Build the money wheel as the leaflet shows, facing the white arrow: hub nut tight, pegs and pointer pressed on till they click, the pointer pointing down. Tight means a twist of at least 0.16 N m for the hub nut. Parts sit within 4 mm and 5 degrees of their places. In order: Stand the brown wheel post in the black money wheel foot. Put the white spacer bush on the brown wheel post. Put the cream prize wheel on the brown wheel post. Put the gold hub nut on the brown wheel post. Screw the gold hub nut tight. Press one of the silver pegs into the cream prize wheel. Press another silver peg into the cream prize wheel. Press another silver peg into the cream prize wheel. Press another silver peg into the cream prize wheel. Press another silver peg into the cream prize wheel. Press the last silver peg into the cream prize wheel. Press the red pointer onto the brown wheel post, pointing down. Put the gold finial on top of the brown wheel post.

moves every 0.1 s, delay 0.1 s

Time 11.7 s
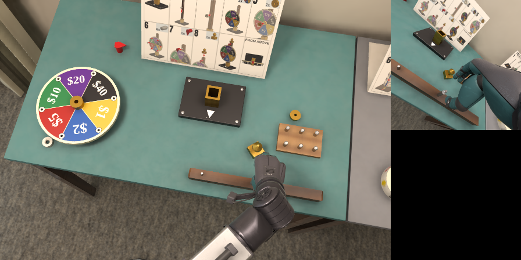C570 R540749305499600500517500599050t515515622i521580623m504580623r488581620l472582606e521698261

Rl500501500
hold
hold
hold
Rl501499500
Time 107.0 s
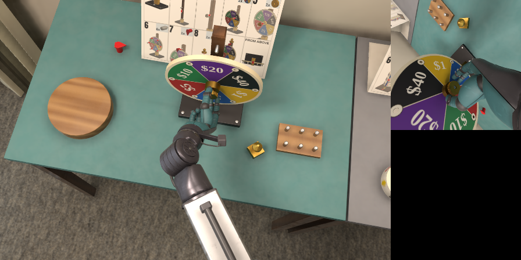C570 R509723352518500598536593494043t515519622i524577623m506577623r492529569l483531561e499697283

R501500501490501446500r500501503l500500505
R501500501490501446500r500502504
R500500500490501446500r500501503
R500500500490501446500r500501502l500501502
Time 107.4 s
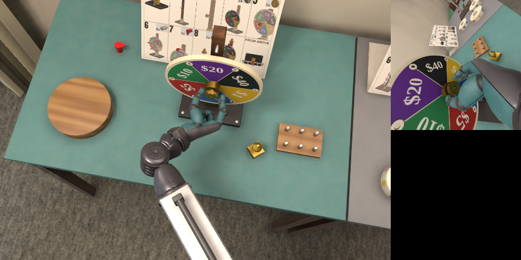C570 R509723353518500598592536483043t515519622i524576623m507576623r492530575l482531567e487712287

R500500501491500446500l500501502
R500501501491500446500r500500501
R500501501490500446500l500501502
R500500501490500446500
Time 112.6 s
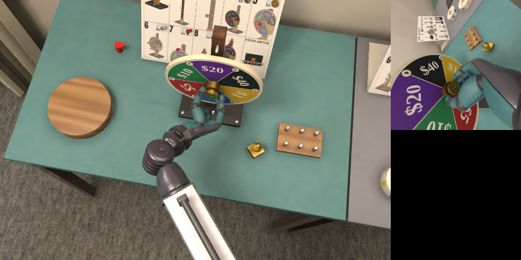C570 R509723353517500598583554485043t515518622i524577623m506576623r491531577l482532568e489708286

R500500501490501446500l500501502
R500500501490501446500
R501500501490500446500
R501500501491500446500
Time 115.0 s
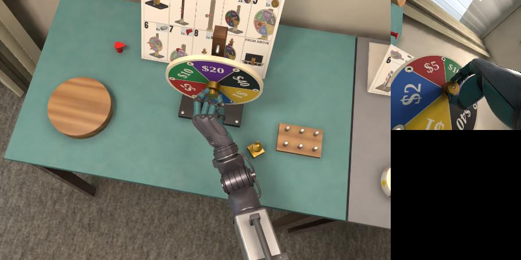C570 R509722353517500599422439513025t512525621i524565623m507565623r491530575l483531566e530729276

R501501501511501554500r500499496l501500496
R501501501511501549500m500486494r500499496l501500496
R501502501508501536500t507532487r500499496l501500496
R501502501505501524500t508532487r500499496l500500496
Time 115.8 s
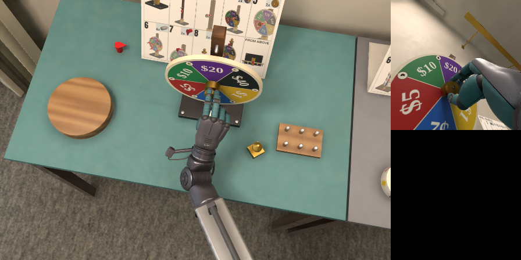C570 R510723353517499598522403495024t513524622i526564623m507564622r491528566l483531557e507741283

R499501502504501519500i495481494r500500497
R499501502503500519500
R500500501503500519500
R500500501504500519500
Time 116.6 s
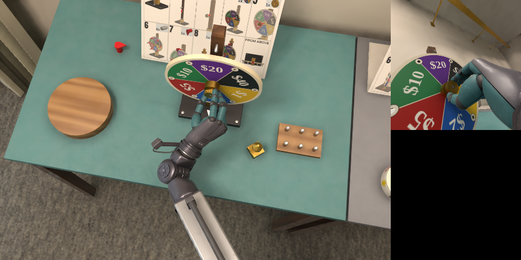C570 R510723353518499598572432486025t515525622i524565623m506563622r492528564l483531556e495737286

R500499500503500519500
R500499500504500519500
R499498500504500519500
R500498500503500519500
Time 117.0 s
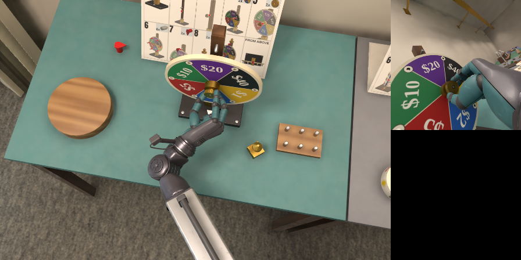C570 R509723353518499598588456483025t515525622i524566623m505563622r492529564l483531556e489732287

R500498500503500519500
R500498500504500519500
R501498500504500519500
R501498500504500520500
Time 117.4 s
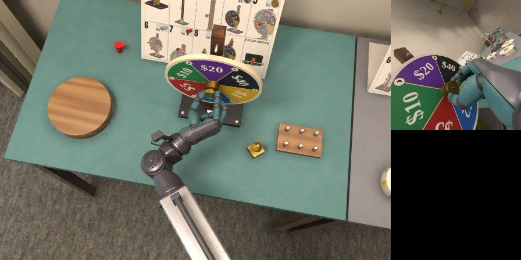C570 R509723353519499598597484482025t513525622i524565623m505564623r492529564l483531556e486726288

R501498500504500520500t511532486
R501499500503500518500
R501499500502499513500
R501499500501499508500t514532487
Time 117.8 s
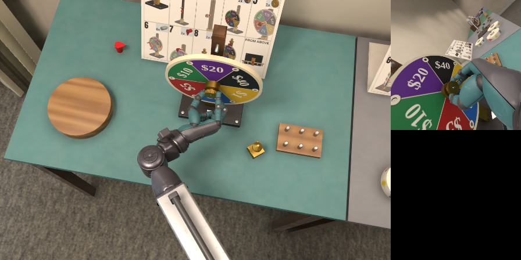C570 R509723353519499598597513481024t510525621i524565623m506565623r492529564l483531556e485719288

R501500500500500500500
Rt515532486
hold
hold
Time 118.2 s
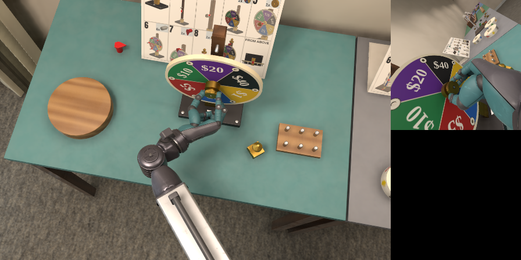C570 R509723353519499598597516482025t511525622i524565623m506565623r492529564l483531556e485718288

hold
R501500500t506528490i497481495m500486495
Rt502513496i498492498m500494498r500500499
Rt499500500i500501500m500500499r500500501l500501500
R501499500m500501500r499500500l499500500
Rt501500500i500501500m500501500r500500499l500499500
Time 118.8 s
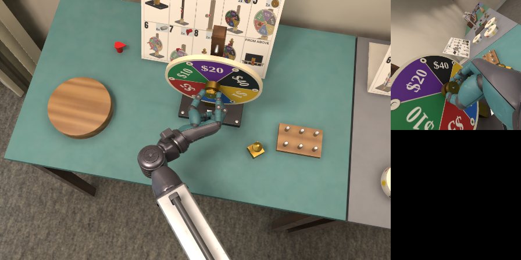C570 R509723353519499598597516482027t517524622i525565623m506566623r492529564l483531556e485718287

R501500500t501500500i500501500r500500499l501500500
Rt501499500i500502500m500501500l501500500
Rt500496500i500509500m500506500r500500502l500500502
Rt499493499i499510499m500510499r500501507l500500505
Rt498492500i499510499m500511499r500501506l500500509
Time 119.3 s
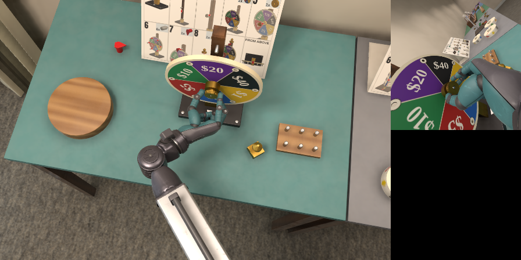C570 R509723352519499598597517482036t517521622i525572624m506571623r492529566l482531557e485718287

Rt498496500i499505499m501506500l500501510
R501500500i500496500m501499500r499502508l500502510
R500500491499500500500t499503500i500490500m501493500
R498500480498499499500t499507500i500490500m500490500l500501504
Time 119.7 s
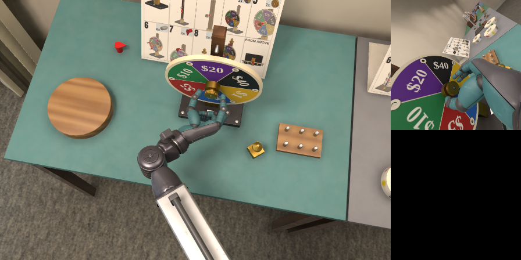C570 R509723352519499598597517482046t515515622i524576623m506577623r492531576l482532568e485718287

R500499478494497497500t500510500i500495500m500495500
R504500484488494496500t500510500i500497500m500495500
R509501489485493495500t501504499i500496499m500496499r500500499l501500500
R511502492484492494500t500499500i500499500m500499500r500500499
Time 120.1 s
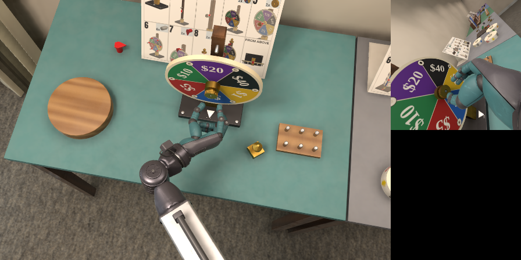C570 R509724343513511599599510486027t515526622i524567623m507569623r491531578l481532570e488715278

R514504495484492494500t500501500m500499500r500500499
R517506497485492495500t500506499i500499500m500498500
R519507498485492495500t501517495i499492498m499491497r500499496l501500497
R521507499484492494500t500501500i500501500m500501500r500500501l500500501
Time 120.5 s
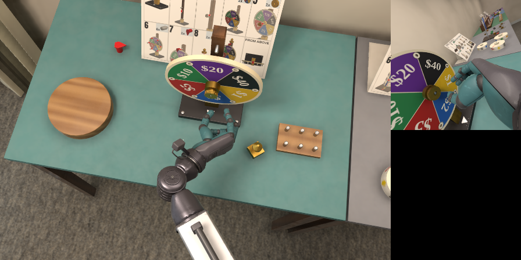C570 R515727341503533594600499498022t515529621i524566623m506566622r491531578l482532570e497710272

R523507499485491494500m500503501r500500501
R524507499485491495500
R525509498485492494500
R526512499485492494500
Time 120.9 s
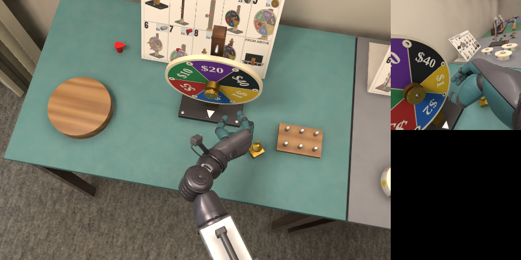C570 R525731340495554584599490512023t515529621i524567623m506567623r491531578l481532571e510706270

R527512500485491494500
R527511501485491494500
R527511500485491494500
R527512499485491494500
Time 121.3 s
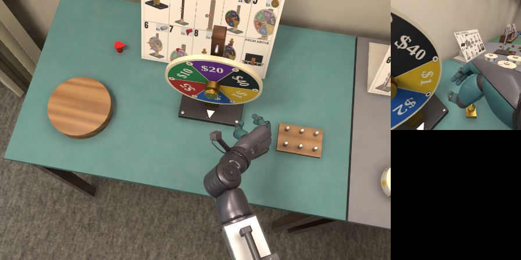C570 R536737339491572568595485528024t515528622i524567623m506567623r491531578l481532571e522704271

R527513498485491494500
R527514498485491494500
R527514499486491493500
R527514499486491493500
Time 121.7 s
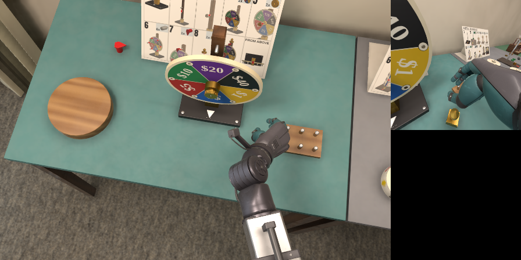C570 R548743337490587549588485545024t515528622i524567623m506567623r491531578l481532571e534703273

R525514499485490494500
R523514499485490495500
R522515498486490495500
R520517498486490495500
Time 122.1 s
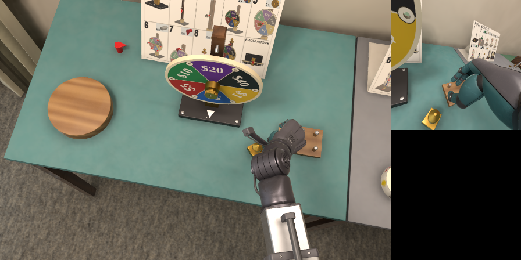C570 R559750336493596528579489561024t515528622i524567623m506567623r491531578l481532571e544703278

R517519499486490495500
R515519500486491495500
R511516500489492496500
R507512500492494497500
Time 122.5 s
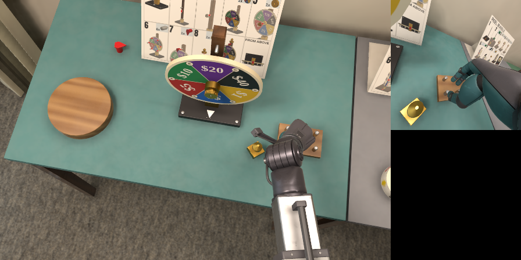C570 R566758335498600506568497573024t515528622i524567623m506567623r491531578l481532571e552706284

R504507501495497498500
R501503501
hold
hold
hold
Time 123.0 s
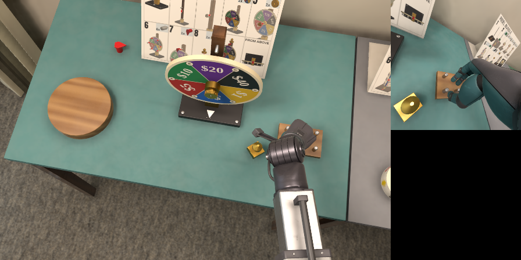C570 R567761334500600501565500576024t515528622i524567623m506567623r491531578l481532571e553708286

R500511501t500502500i500498500m500497500
R500522501t500504500i500496500m500495500
R500523501i500495500m500495500
R500518501t500504500i500495499m500495500
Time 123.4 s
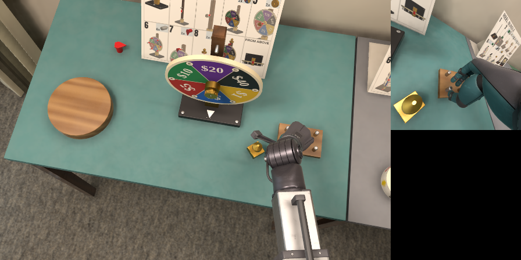C570 R567767334500600501565500576018t515531622i524565623m506563623r491531578l481532571e553712287

R500510501t500503500i500495499m500495500
Rt500503500m500495500
Rt500503500i500499500m500495500
R501500500t500503500m500495500
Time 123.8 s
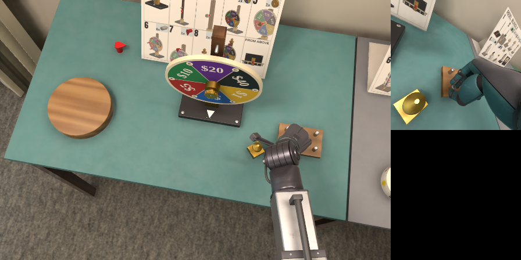C570 R567771334500600501565500576009t516534622i524559622m506557623r491531578l481532571e553716287

Rt499499500m500499500
Ri500499500
hold
Ri500498499
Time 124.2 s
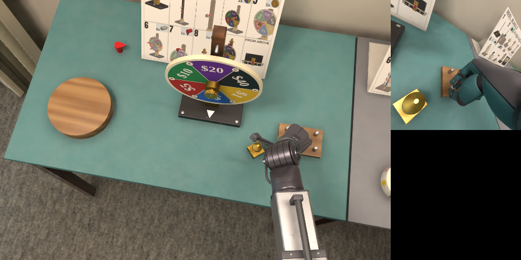C570 R567771334500600501565500576009t515534622i524559622m506556623r491531578l481532571e553716287

Ri500495499
Ri500499500
Ri500502500
Rt501506499i499504501m500496499r500500499l501500500
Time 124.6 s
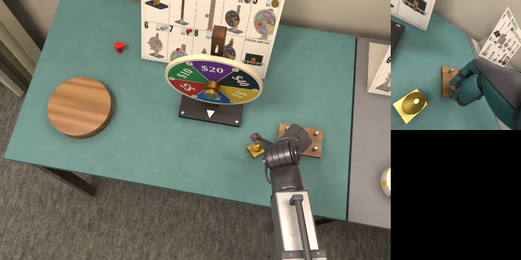C570 R567771334500600501565500576008t515533622i524557622m506556623r491531578l481532571e553716287

Rt501509498i499501500m500494498r500499496l502500497
Rt501507499m500496499l502499496
Rt500504499i500499500r500499496l502499496
Ri500498500m500497499r500499496l501500497
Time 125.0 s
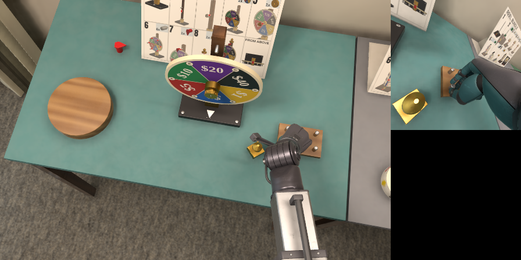C570 R567771334500600501565500576005t516537622i523560622m507554623r491531575l482531567e553716287

R500498501t500505498i500497499r500499496l501500497
R500490500r500499496l501500497
R500480500t500506498i499497499m499496498r500499496l501500497
R497472502504502500500i499496499r500499496l501500497
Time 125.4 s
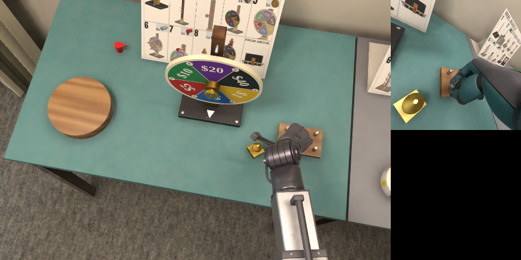C570 R567767334500600501565500576003t516538621i524560622m507553623r492529571l483531563e553714287

R492469503508504500500t499504499m500498500
R486474503512506500500
R481481504515508501500t500506498i499495499r500500497
R476487505516508501500t500507498m500499499l501500499
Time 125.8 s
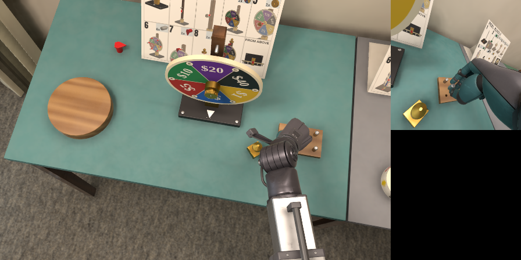C570 R563755336500599515571489570002t515538621i524560622m506551623r492529568l483531560e549706283

R474490505516508501500i499495499r500500497l501500498
R471492504517508502500t500507498i499494499m500498499r500500497
R469494504517507502500t500506498r500500497
R468496506516507502500t500505498i499495499m500499500
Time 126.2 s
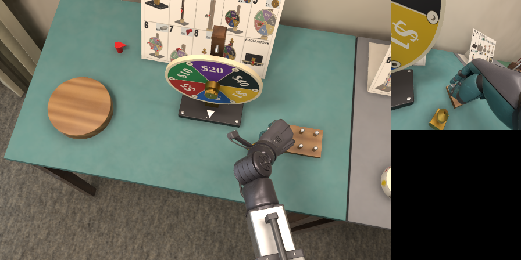C570 R550750338501592539579475556002t515538622i524559622m506551622r492528566l483531558e537708277

R466498508517507503500i499496499r499501499l501500501
R466499507517507503500l501500502
R467499507517506503500r500501500
R468499507517506503500
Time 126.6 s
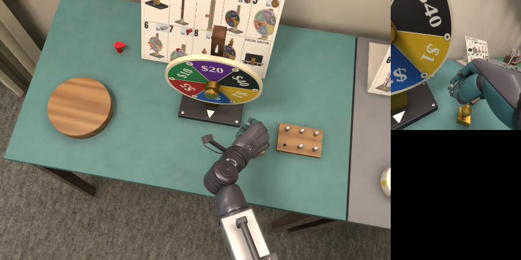C570 R535749342503579561585466540002t515538622i524559622m506551622r492529566l483530558e522714275

R468499508517506503500
R470500507517505503500
R471501506517505503500
R472501505517505503500
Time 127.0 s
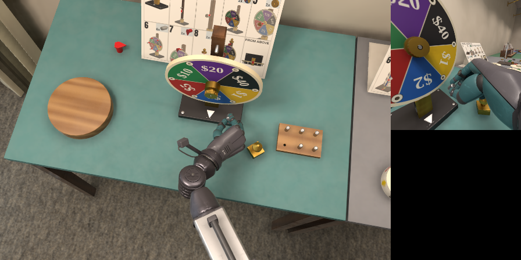C570 R521748345506561579590462523002t515538622i524559622m506551622r492529567l483530559e507723275

R474502505518505503500
R476502504518504503500
R477503504518504503500t501507498r499500499l500501502
R478504505517504503500
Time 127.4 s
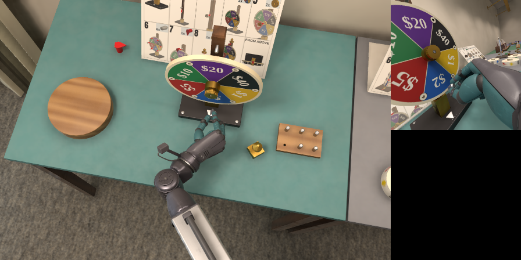C570 R509747347510538592592462506002t515538622i524559622m506551622r492529567l483530559e494733277

R479505506517504502500
R482504507518504502500
R485504508518503503500
R489503509517502503500
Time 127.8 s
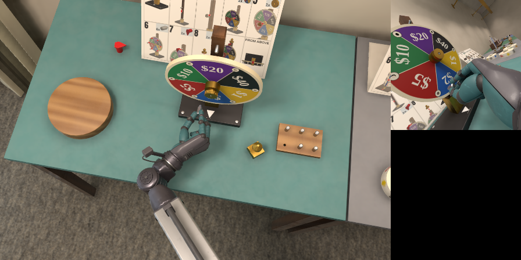C570 R500748349515512598594466490002t515538622i524559622m506551622r492529567l483531560e482744282

R493503510516502503500
R496503509513502502500
R498502508509502501500
R500501505505501501500
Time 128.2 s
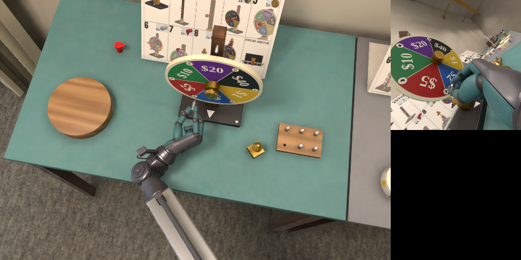C570 R496749353517491598594473481002t515538622i524559622m506551622r492529567l483531560e476754289

hold
Rt501506498m500501500r500500499
hold
hold
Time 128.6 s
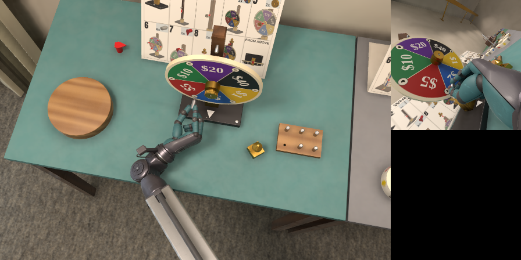C570 R496749354518488598594474479002t515538622i524559622m506551622r492529567l483531560e475755292

R501500502498498500500
R501500503496497501500
R501500502497497501500
R501500502498497500500
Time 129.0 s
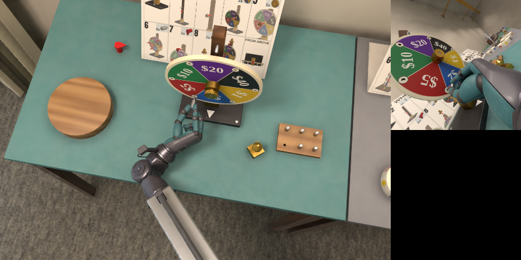C570 R496749355515492598595474483002t515538622i524559622m506551622r492530567l483531560e476754291

hold
hold
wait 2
R500501501500499501500
R500501502
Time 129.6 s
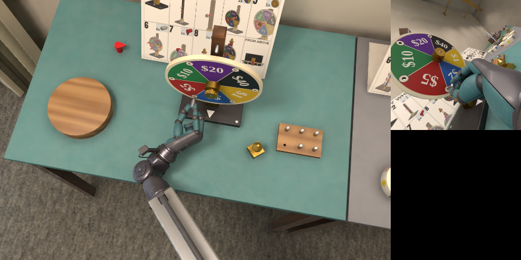C570 R496749355513493599595474485002t515538622i524559622m506551622r492530567l483531560e477754290

R502500503
R502500504
R502500506
hold
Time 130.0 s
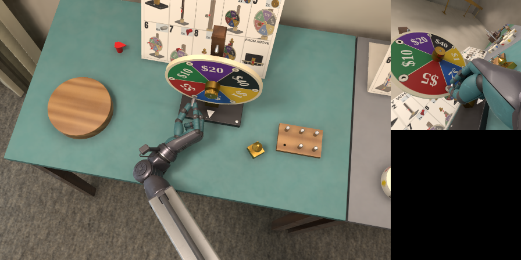C570 R496749356513493599596475486002t515538622i524559622m506551622r492530567l483531560e477754291

R501500503
hold
hold
hold
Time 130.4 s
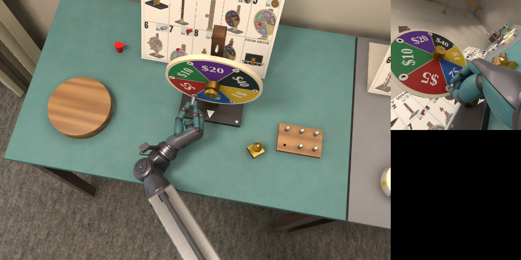C570 R496749357513493599596475486002t515538622i524559622m506551622r492530567l483531560e477754292

Rt502510496i499493498m500498500
Rt502512495i498492498m500497499r500500497l501500499
R501500502t502513495i498491498r500500496l501500498
R501499504499500500500t502512495
R502499506l501500499
